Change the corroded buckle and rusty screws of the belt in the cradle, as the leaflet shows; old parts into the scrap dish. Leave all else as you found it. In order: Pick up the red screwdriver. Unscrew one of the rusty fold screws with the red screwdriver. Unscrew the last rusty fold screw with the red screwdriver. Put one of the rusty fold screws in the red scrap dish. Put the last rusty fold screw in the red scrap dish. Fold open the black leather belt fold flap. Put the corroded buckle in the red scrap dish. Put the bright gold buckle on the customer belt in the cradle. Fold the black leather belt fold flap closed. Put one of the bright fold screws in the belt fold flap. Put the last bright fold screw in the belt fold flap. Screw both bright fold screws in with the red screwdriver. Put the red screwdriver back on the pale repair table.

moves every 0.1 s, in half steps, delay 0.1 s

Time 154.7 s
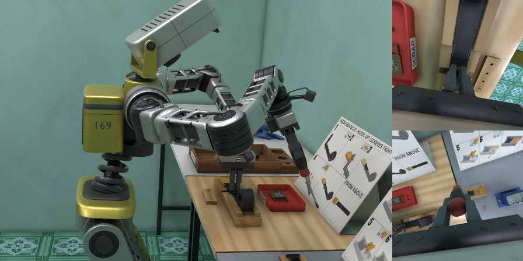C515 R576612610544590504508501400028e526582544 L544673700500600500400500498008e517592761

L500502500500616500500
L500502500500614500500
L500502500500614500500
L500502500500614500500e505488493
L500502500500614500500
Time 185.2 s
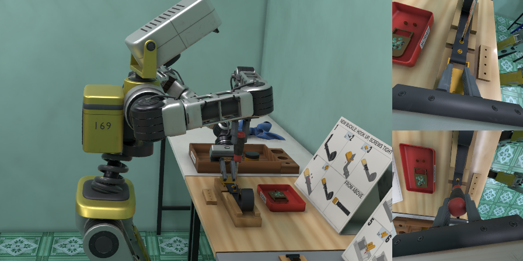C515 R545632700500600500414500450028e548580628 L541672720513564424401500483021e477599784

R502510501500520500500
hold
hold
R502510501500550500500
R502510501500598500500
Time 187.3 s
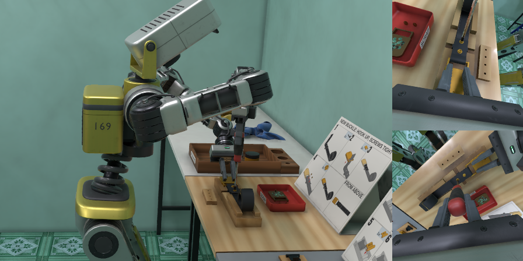C515 R545632700500600500524500597028e546572628 L541672720513564424401500483021e477599784

R502510501500522500500
R502510501500522500500
R502510501500522500500
R502510501500522500500
R502510501500522500500
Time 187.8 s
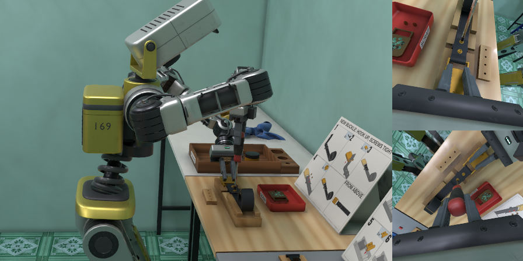C515 R545632700500600500540500592028e545572628 L541672720513564424401500483021e477599784

R500510500500522500500
R500510500500522500500
R502510501500522500500
R502510501500522500500
R502510501500524500500
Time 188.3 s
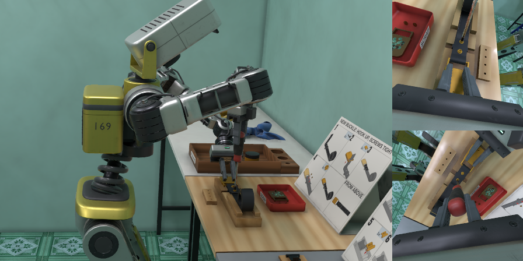C515 R545632700500600500556500583028e545571628 L541672720513564424401500483021e477599784

R500510500500524500500
R500510500500526500500
R502500501500498500500 L502500501500500500500
hold
hold
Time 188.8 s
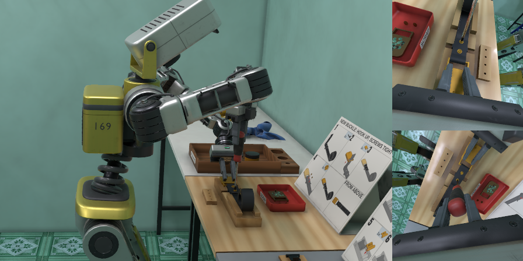C515 R545632700500600500560500580028e545570628 L541672720513564424401500483021e477599784

L498502499
hold
R500500500500498500500
R500498500498496499500
R500496500498494499500 L500504500
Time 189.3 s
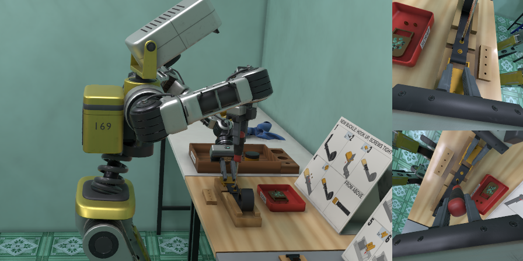C515 R545632700500600500559500581028e545570628 L541672720513564424401500483021e477599784

R500494500500494500500
R500492500500496500500
R500490500
R499492502500478500500
R499494504500436500500
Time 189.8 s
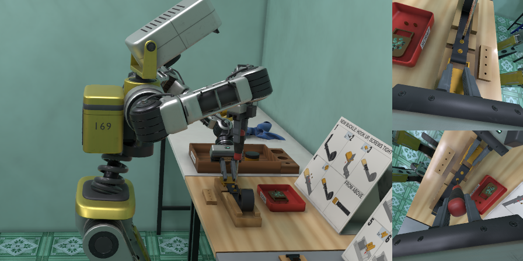C515 R545630700500600500554500584028e545570628 L541672720513564424401500483021e477599784

R500496506500406500500
R499498508500396500500
R500500506501394498500
R498498506503394499500
R498498506500394500500
